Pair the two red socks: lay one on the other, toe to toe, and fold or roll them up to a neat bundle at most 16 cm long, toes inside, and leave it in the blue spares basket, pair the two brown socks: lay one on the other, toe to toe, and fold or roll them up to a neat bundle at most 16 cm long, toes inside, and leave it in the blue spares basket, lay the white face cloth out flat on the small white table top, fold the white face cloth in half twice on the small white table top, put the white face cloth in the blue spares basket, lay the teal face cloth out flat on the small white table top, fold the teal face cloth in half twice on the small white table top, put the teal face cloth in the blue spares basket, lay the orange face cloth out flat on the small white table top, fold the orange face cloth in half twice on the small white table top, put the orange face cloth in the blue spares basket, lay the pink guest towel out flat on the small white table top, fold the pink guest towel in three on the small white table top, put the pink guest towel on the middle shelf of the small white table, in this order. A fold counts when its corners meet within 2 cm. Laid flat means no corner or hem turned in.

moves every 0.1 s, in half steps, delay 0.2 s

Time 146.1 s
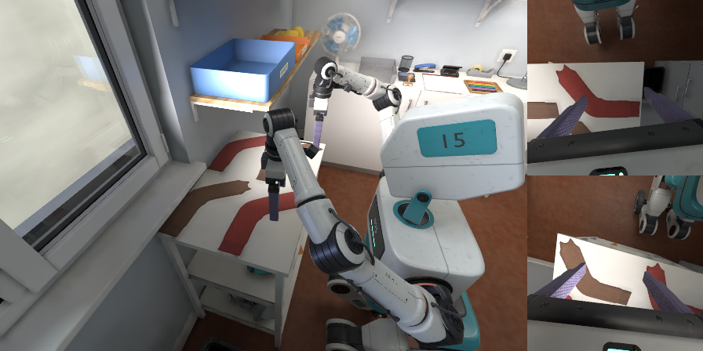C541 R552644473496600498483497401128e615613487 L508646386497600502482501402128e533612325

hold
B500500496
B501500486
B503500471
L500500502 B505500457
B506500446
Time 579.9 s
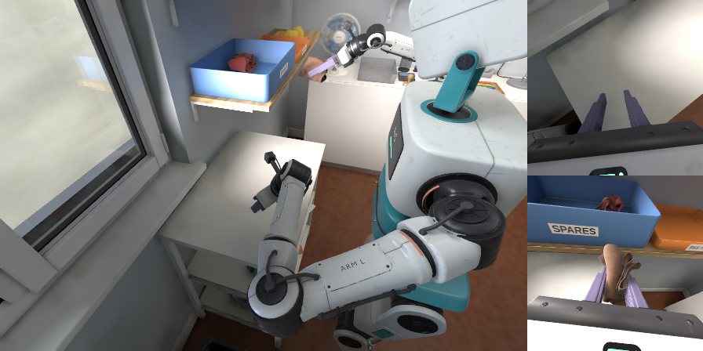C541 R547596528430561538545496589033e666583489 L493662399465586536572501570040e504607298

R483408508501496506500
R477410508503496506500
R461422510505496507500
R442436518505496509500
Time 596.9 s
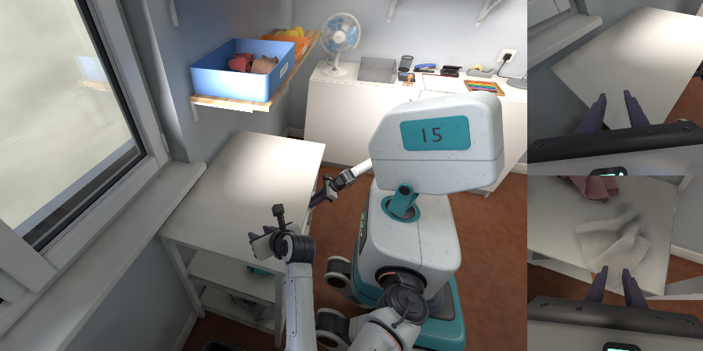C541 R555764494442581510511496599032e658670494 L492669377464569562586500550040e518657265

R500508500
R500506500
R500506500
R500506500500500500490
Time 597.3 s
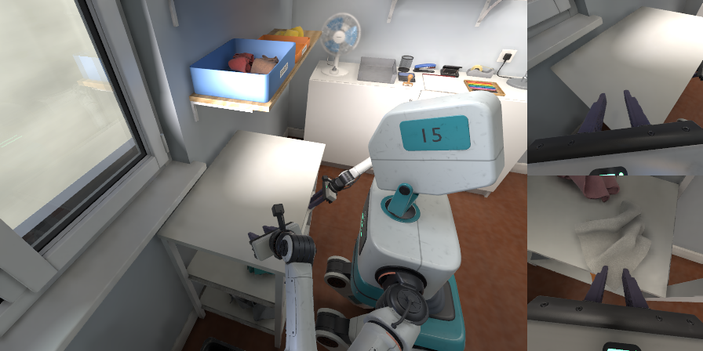C541 R555766494442581509511496599032e655669497 L492669377464569562586500550040e518657265

R502506500500500500490
R502506500500500500490
hold
hold
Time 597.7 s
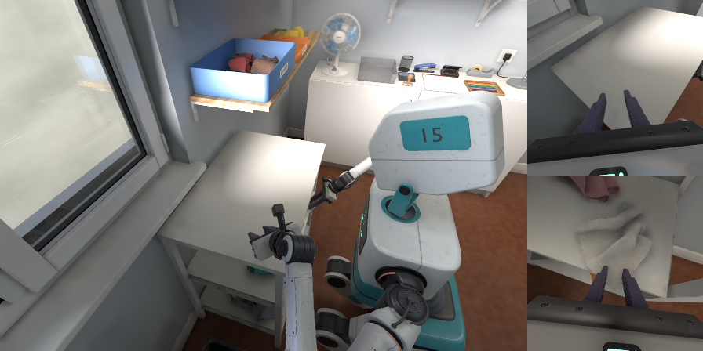C541 R555767494442581510511496599032e654668498 L492669377464569562586500550040e518657265

R502506502500500498490
R502506502500500498490
R502506502500502498494
R502506502500502498494
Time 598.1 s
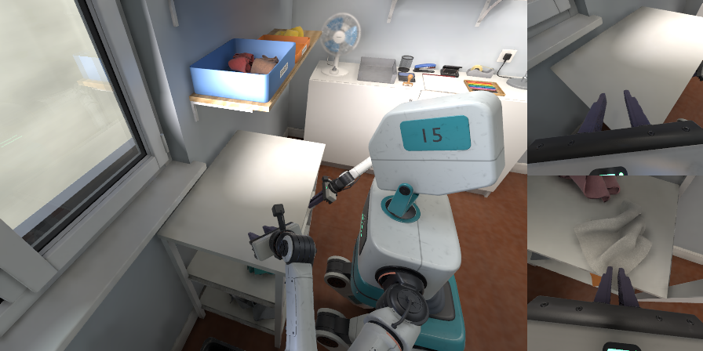C541 R555767494442581509511496599013e653668498 L492669377464569562586500550040e518657265

hold
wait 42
R500500500500500500500
hold
R500502500500500500495
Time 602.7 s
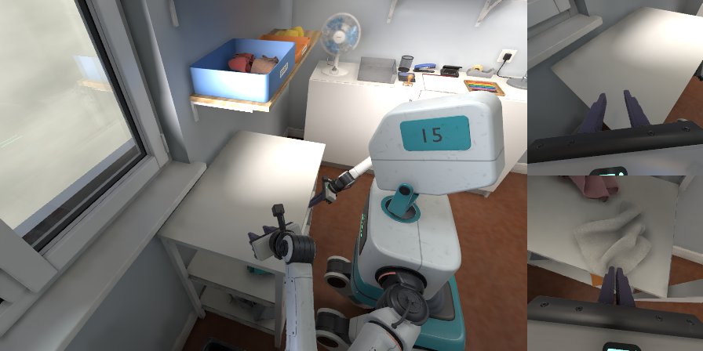C541 R555767494442581510512496599005e653668498 L492669377464569562586500550040e518657265

hold
R500500500
hold
hold
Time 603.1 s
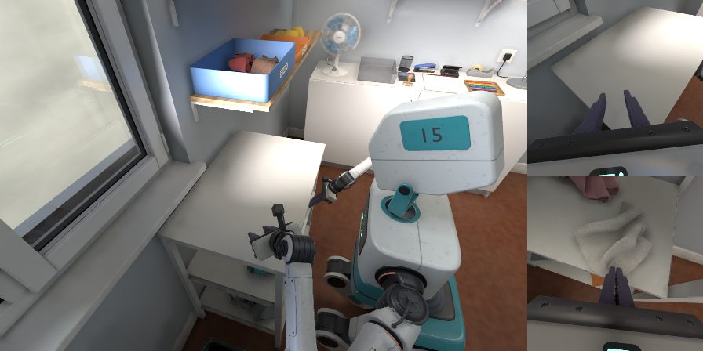C541 R554766493442581510512496599000e653668498 L492669377464569562586500550040e518657265

hold
R500502500500500500508
hold
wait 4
R500500500500500500495
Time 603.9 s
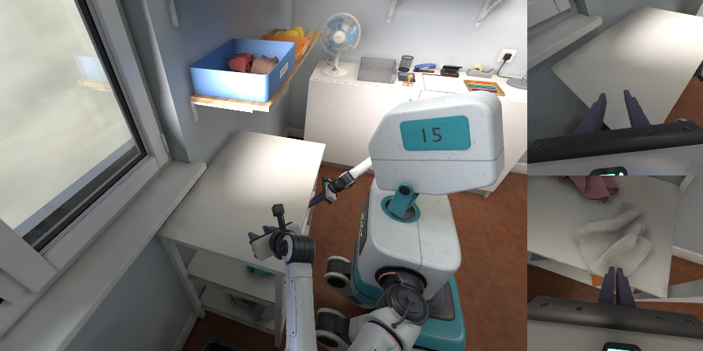C541 R554766493442581510512496599006e653668498 L492669377464569562586500550040e518657265

hold
hold
hold
hold
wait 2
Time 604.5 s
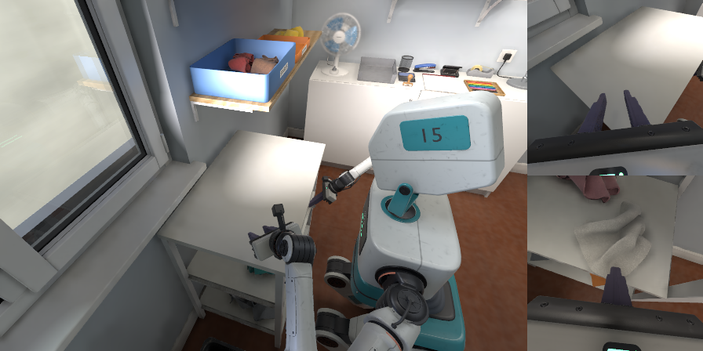C541 R555766493442581510512496599000e654668498 L492669377464569562586500550040e518657265

hold
R504496502500500498500
R506490503
R504484500
R502482500
R502488502
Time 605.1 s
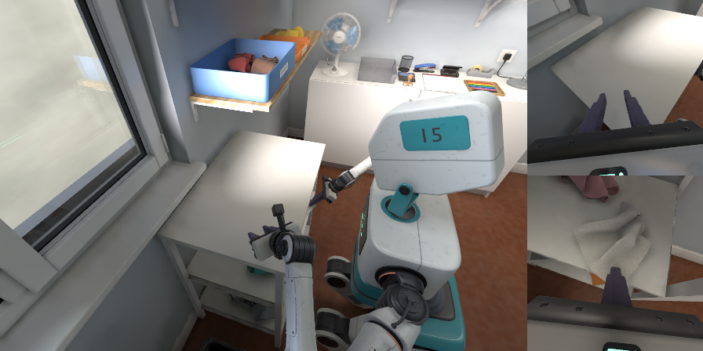C541 R555765494442581510512496599000e654667497 L492669377464569562586500550040e518657265

R502496502500500498500
hold
hold
R496502500500500500540
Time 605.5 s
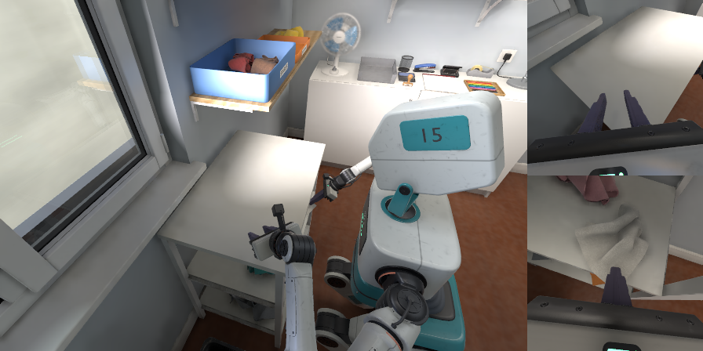C541 R556763494443581510512496599000e656666496 L492669377464569562586500550040e518657265

R494504501
hold
hold
hold
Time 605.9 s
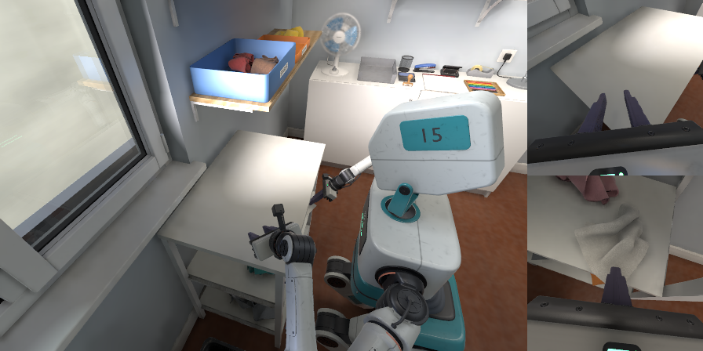C541 R555763494443582510512496599003e655666497 L492669377464569562586500550040e518657265

hold
hold
hold
R500504502498500496500
R500506504499500490500
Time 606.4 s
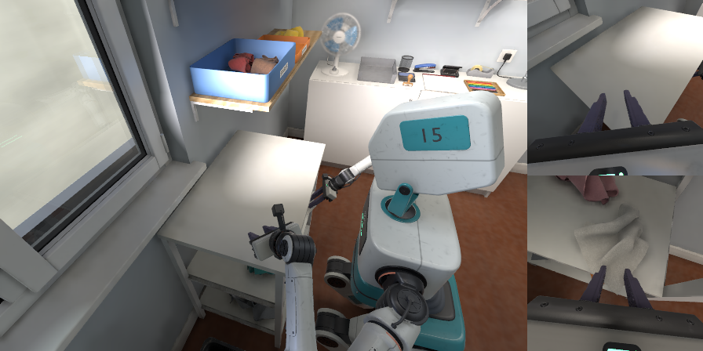C541 R555763494443582510512496599040e655666497 L492669377464569562586500550040e518657265

R500510504498500484500
R500512502498500480500
R500510502498500482500
R500508502499500488500
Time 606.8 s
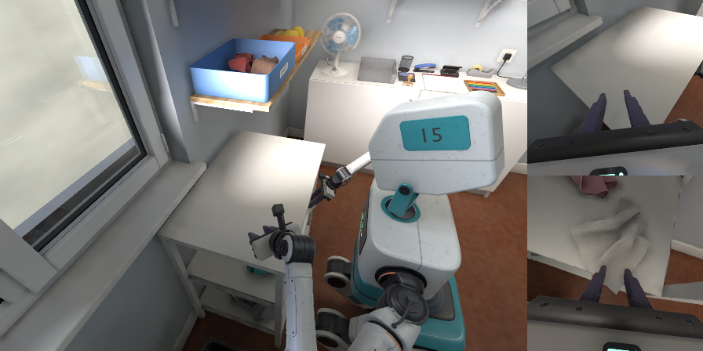C541 R555765495451586509511496599040e651665499 L492669377464569562586500550040e518657265

R500504500499500494500
hold
hold
R500500500
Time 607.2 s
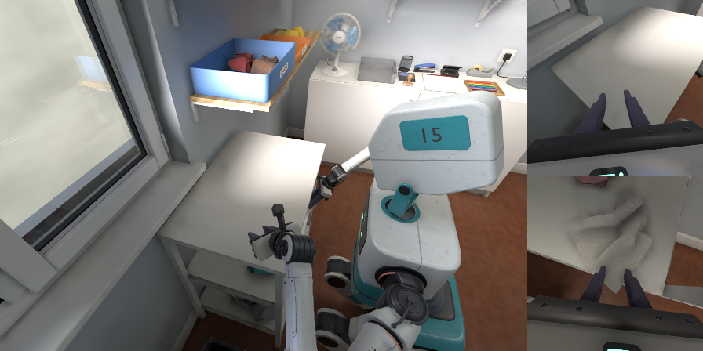C541 R554766495458590508511497599040e646665501 L492669377464569562586500550040e518657265

hold
R500504500
R500506500
R500508500
R502508500
R502510500
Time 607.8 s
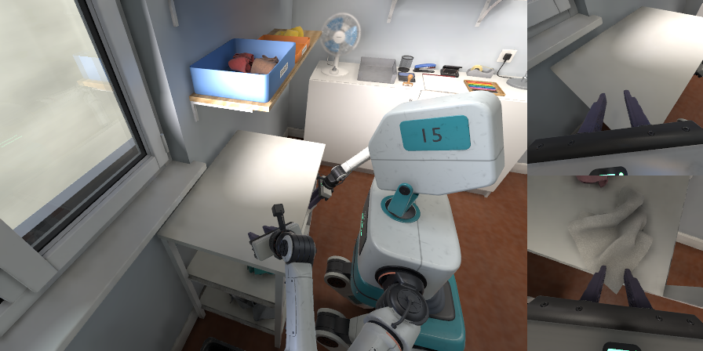C541 R554767495457590508511497599040e646665501 L492669377464569562586500550040e518657265

R502510500500500498490
R502508500500500498490
R502508500500500500490
hold
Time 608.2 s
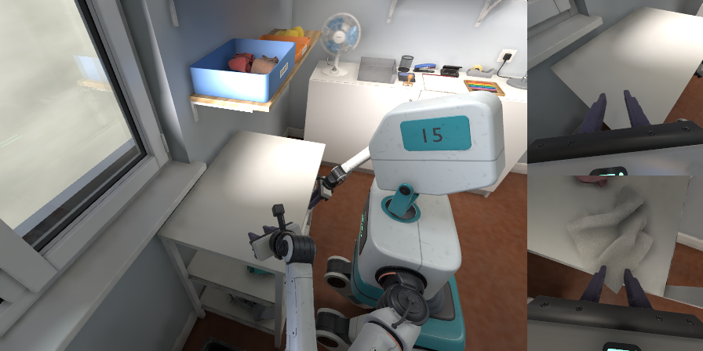C541 R554767495457590508511496599040e645665502 L492669377464569562586500550040e519657265

R504508502500500498497
hold
R504508502500500498490
R504508502500500498490
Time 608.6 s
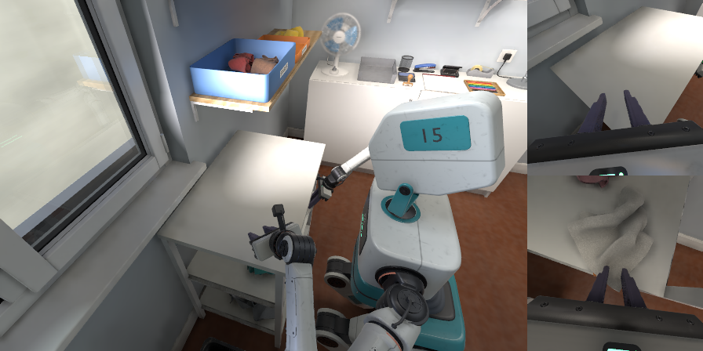C541 R554767495457590508511496599028e645665502 L492669377464569562586500550040e519657265

R504508502500500498497
hold
R504508502500502498492
hold
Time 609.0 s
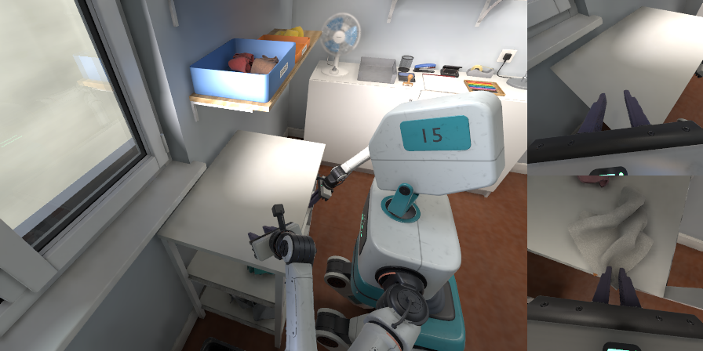C541 R554767495457590508510496599016e645665502 L492669377464569562586500550040e519657265

R504508500500500498497
hold
hold
hold
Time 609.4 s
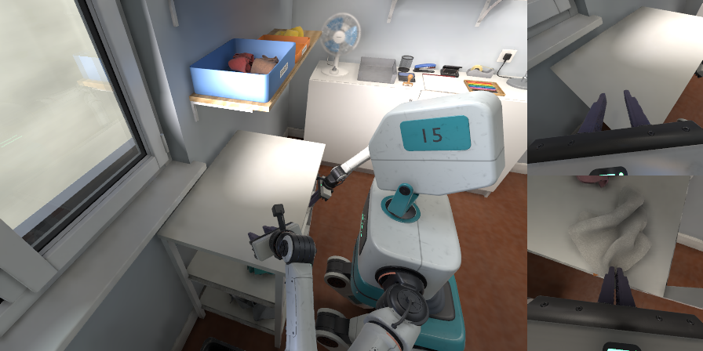C541 R554767495457590508511496599005e645665502 L492669377464569562586500550040e518657265

hold
R504510500498500498490
hold
hold
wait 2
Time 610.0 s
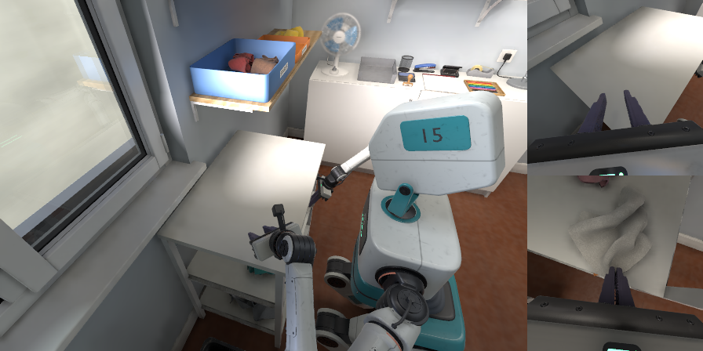C541 R554767495457590508510497599003e645665502 L492669377464569562586500550040e518657265

R514498500501502506500
R524484499503502512500
R532470497502500514500e565488471
R536460498502500514500e570482465
R538456500501500512500
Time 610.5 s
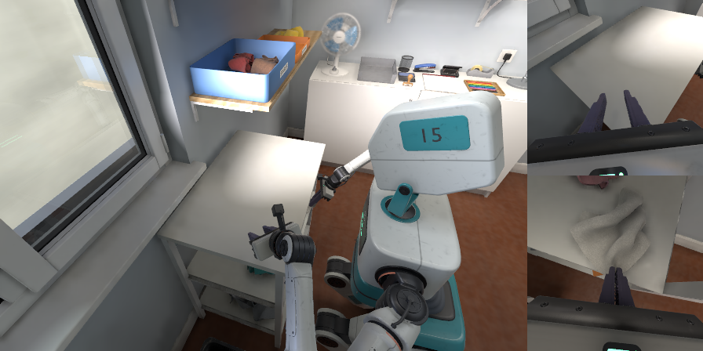C541 R557766495453588509511496599003e651665499 L492669377464569562586500550040e518657265

R538456502501500510500
R538458502501500508500
R538462502501500506500
R530470503500500504500
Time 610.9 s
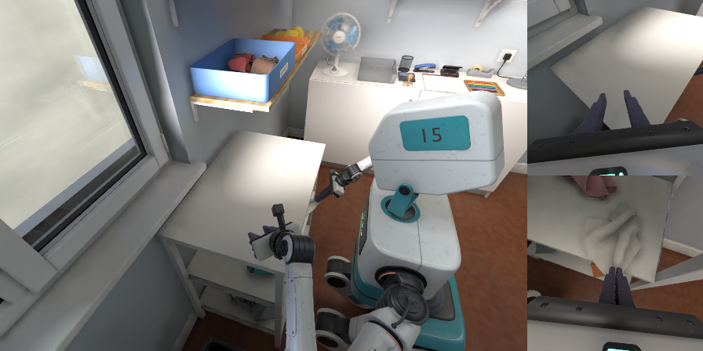C541 R565756494445583510512496599003e665659490 L492669377464569562586500550040e518657265

R522478504
R512488503
hold
hold
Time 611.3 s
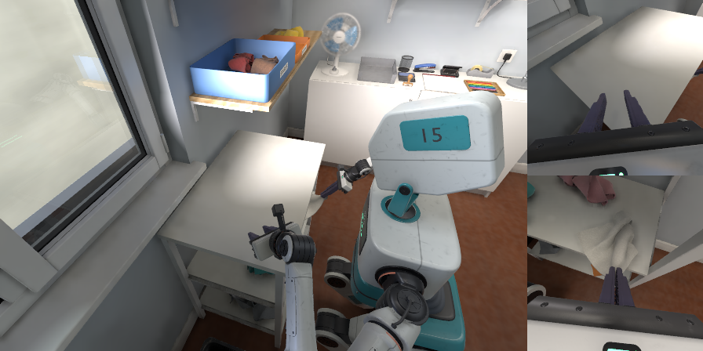C541 R572749495443581510512496599003e671649484 L492669377464569562586500550040e518657265

hold
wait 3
R500494500 L500494500
R500486500e504492496 L500486500e500486500
R500478500e504484496 L500478500e500474498
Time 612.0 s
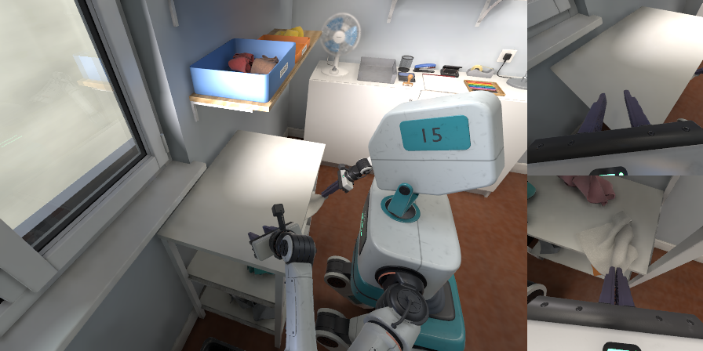C541 R573749495443581510512496599003e671649484 L492669377464569562586500550040e518657265

R500470500e502472500 L500470500e500468498
R500464500e500462500 L500464500e498462498
R500456500e500456500 L500456500e498458502
R500450500e500450498 L500450500e498456502
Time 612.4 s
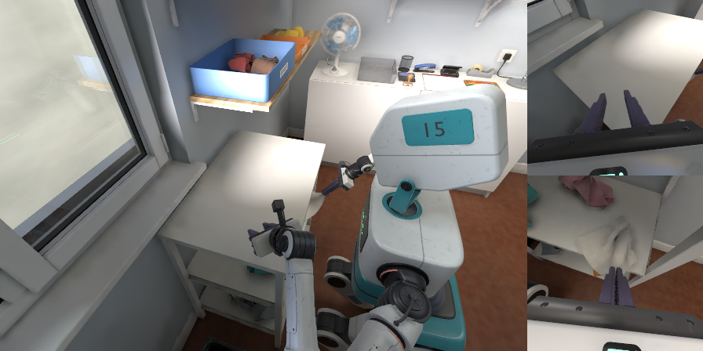C541 R573744495443581510512496599003e671645483 L492664377464569562586500550040e518652265

R500450500e500448498 L500450500e498456504
R500460500e500458500 L500458500e500462502
R500464500500500502500e500464500 L500462500e500464500
R500460500e500462500 L500462500e500460498
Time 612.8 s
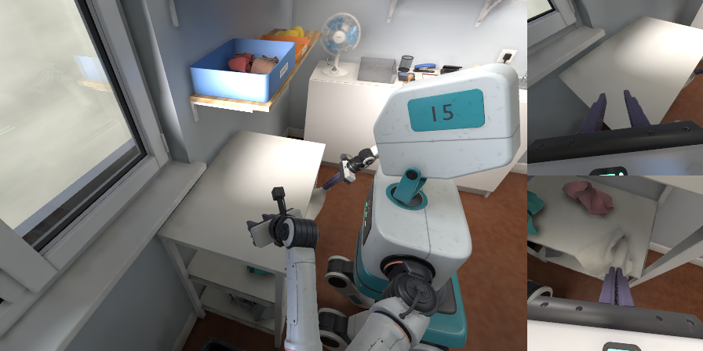C541 R573733495443581510512496599003e671635483 L492653377464570562586500550040e518642265

R500456500e500456500 L500456500e500456500
R500456500e500456500 L500456500e500456500
R500456500e500456500 L500456500e500456500
R500456500e500456500 L500456500e500456500
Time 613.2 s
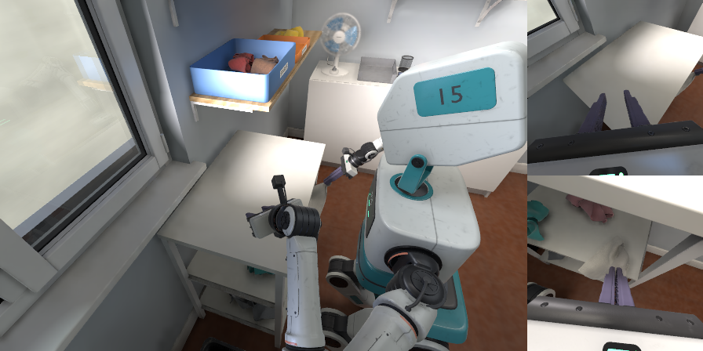C541 R573724495442581510512496599003e672626483 L492644377464569562586500550040e518634265

R500458500e500458500 L500458500e500456498
R500458500e500458500 L500458500e500458500
R500456500e500456500 L500456500e500458500
R500456500e500454500 L500456500e500456500
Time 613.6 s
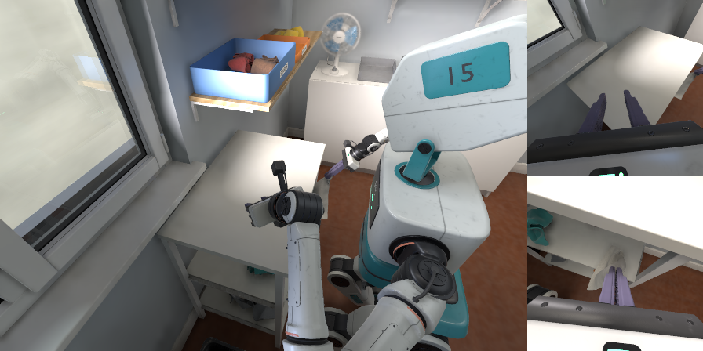C541 R573715495442581510512496599003e671616483 L492635377464569562586500550040e518624265

R500458500e500458500 L500460500e500458500
R500458500e500458500 L500460500e500458500
R500458500e500458500 L500456500e500456500
R500458500e500458500 L500456500e500456500
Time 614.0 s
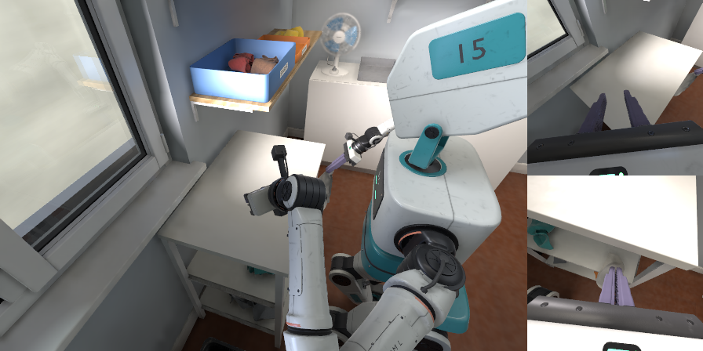C541 R572704495442581510512496599003e671604483 L492624377464570562586500550040e518612265

R500458500e500458500 L500458500e500458500
R500458500e500458500 L500460500e500458500
R500458500e500458500 L500458500e500458500
R500458500e500458500 L500456500e500458500
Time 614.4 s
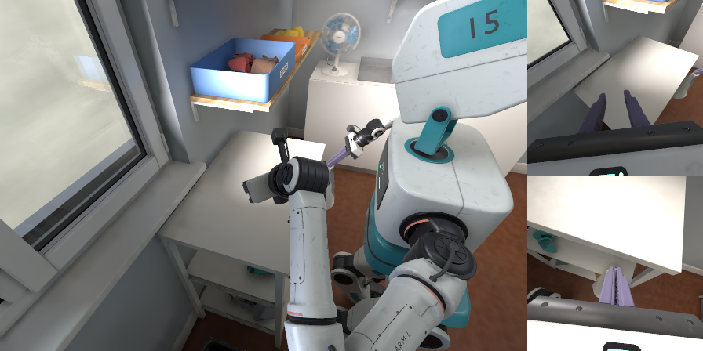C541 R573696495442581510512496599003e671597483 L492615377464569562586500550040e518605265

R500458500e500458500 L500458500e500458500
R500458500e500458500 L500458500e500458500
R500460500e500460500 L500460500e500458498
R500460500e500460500 L500460500e500458500
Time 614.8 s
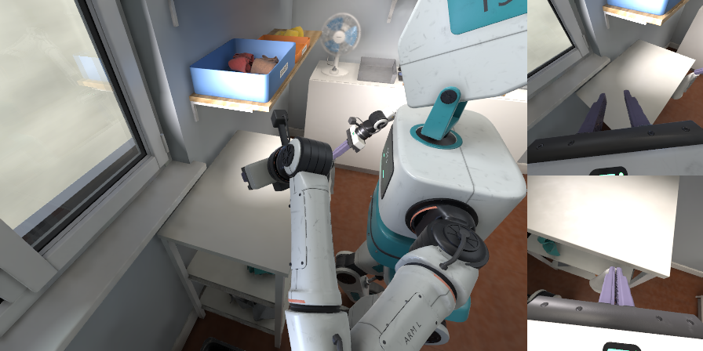C541 R573685495442581510512496599003e671585483 L492605377464569562586500550040e518593265

R500462500e500462500 L500462500e500460498
R500468500e500468502 L500468500e502462496
R500476500e500476502 L500478500e502470496
R500484500 L500486500e502480498
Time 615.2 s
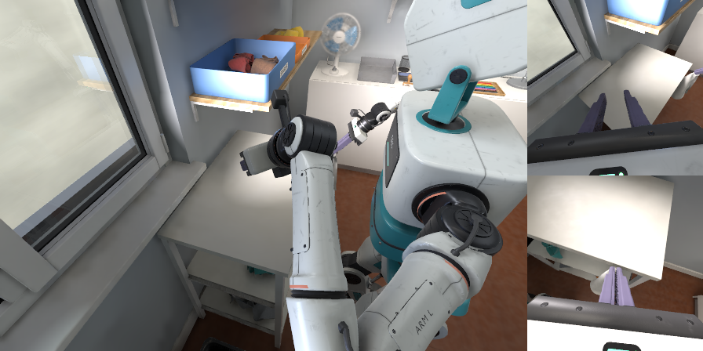C541 R573678495442581510512496599003e671579483 L492597377464569562586500550040e518586265

R500492500 L500494500e500492500
hold
hold
hold
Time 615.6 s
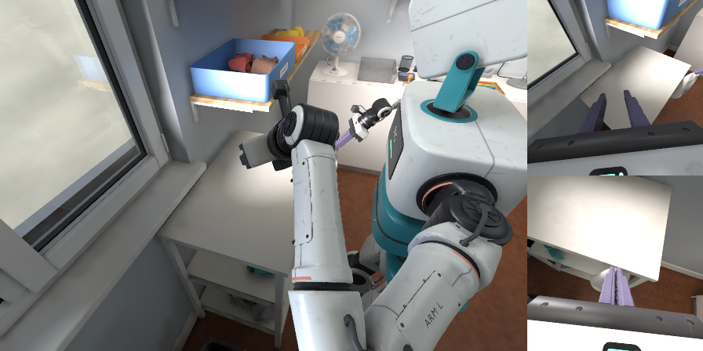C541 R573674495442581510512496599003e671575484 L492594377464569562586500550040e519582265

hold
hold
hold
hold
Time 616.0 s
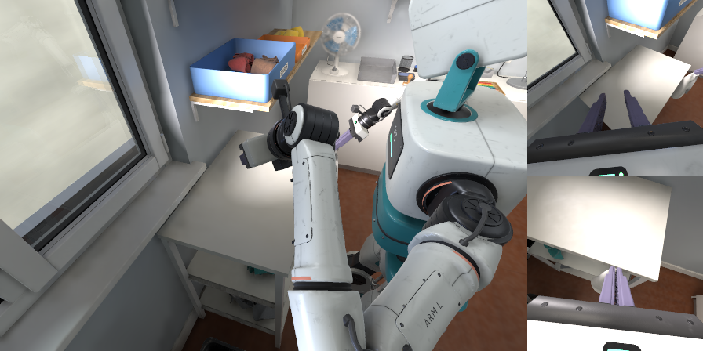C541 R573674495442581510512496599003e671575484 L492594377464569562586500550040e519582265

R494476503 L500500498
R485452504 L498502496
R475432503500498500500 L499504494500502500500
R467418505 L499506494502504500500
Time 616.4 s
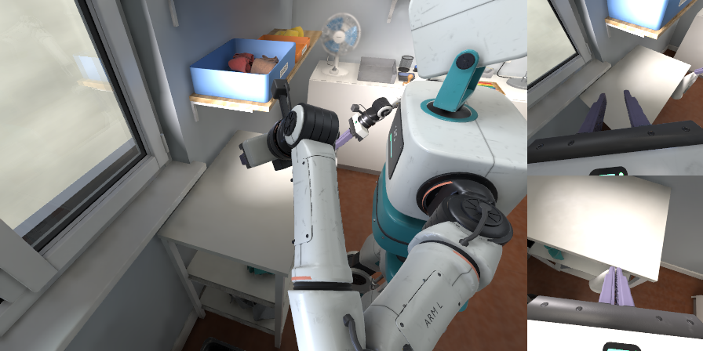C541 R572672496442581511512496599003e671574483 L492594377464569562586500550040e519582264

R467412507500498500500 L497508492502504500500
R467410507e502468482 L497512492502504502500
R467412511500496502500e512492485 L497514490502504502500
R468414513 L499512490502506500500
